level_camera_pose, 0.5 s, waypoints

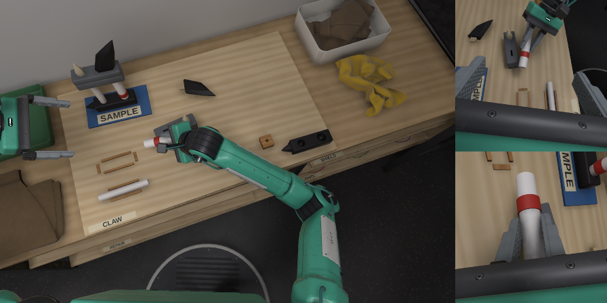R -182 888 348, -63 71 33, -22 -56 80, 25. L -367 656 285, 76 61 21, 17 12 -98, 110. Base. Camera 1002, 0 94 33, 100 0 0
R455722337437571533478444580025 L408664321576561521517512402110 B500500500

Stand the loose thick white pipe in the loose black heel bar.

R492717343476572566459431560000
